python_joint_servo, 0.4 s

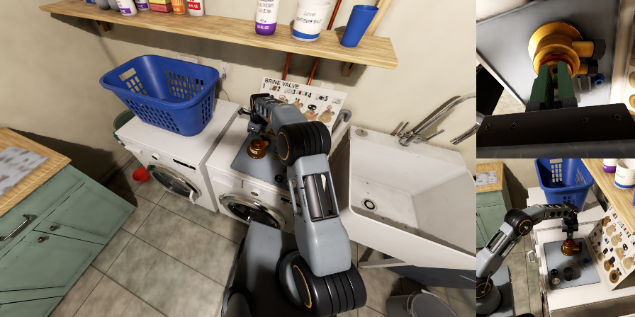R joints -29 51 64 0 65 -49, 571 285 118, 0 0 -100, 98 -20 0, 10. Torso joints 530. Base. Camera 9 190 698, 55 19 -81, 32 -95 0
arm.servo_j([-0.507, 0.882, 1.124, 0.005, 1.134, -0.862])
arm.gripper.move(0.010)
torso.move(0.530)
base.move(0.000, 0.000, 0.000)

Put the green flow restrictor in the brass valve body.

arm.servo_j([-0.508, 0.897, 1.128, 0.005, 1.115, -0.861])
arm.gripper.move(0.007)
